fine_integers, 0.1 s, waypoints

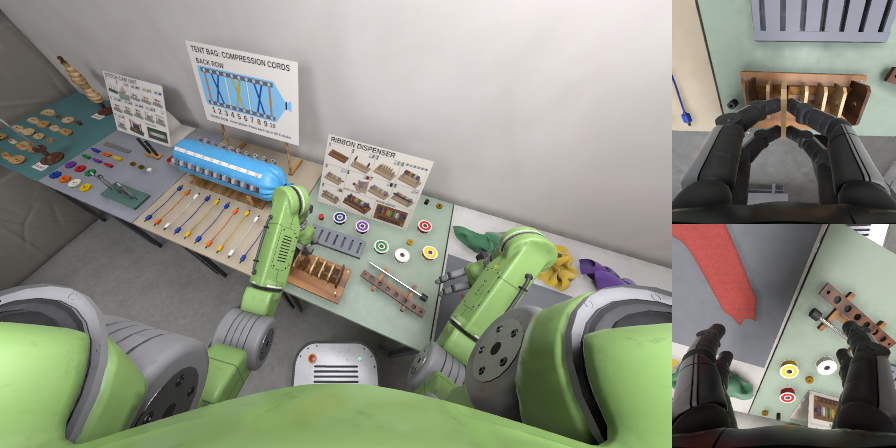R 304 -385 167, 0 0 -100, 0 100 0, 126, tips 18 -74 147, 18 74 147, -18 74 147, -18 -74 147. L 447 111 146, 1 0 -100, -38 -92 -1, 1, tips 18 8 146, 18 -9 146, -18 -8 146, -18 8 146. Base. Head 0 57. Camera 101 -1 830, 54 0 -84, 0 -100 0
30355,-38542,16715,-1,-31398,-25,12610,1842,-7382,14668,1842,7365,14673,-1842,7365,14673,-1842,-7364,14674,44690,11086,14567,-30787,6128,-229,74,1832,769,14614,1842,-904,14590,-1842,-830,14626,-1842,839,14603,0,0,0,15,9987

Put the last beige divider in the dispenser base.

30415,-38563,16689,-1,-31406,-14,12610,1842,-7381,14668,1842,7362,14675,-1842,7362,14675,-1842,-7362,14674,43290,11484,9967,-30683,5985,-79,0,1831,-309,14086,1842,680,13862,-1842,831,13805,-1842,-759,13870,11,-38,-1,-11,9988
